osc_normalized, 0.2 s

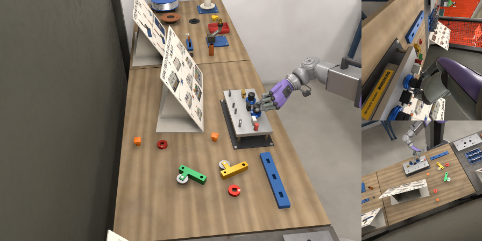R 380 -533 112, 70 -42 -57, 52 85 1, 8, tips 15 26 122, 15 66 123, 7 32 70, -8 28 65, -17 31 57. Base. Camera 815 267 834, -12 -74 -67, -98 21 -5

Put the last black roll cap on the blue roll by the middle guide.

[0.000, 0.000, 0.000, 0.000, 0.000, 0.000, 0.81, 0.000, -0.011, 0.002, 0.000, 0.013, 0.001, 0.000, 0.000, 0.000, 0.007, 0.000, -0.004, 0.000, 0.000, 0.000, 0.000, 0.000, 0.000]
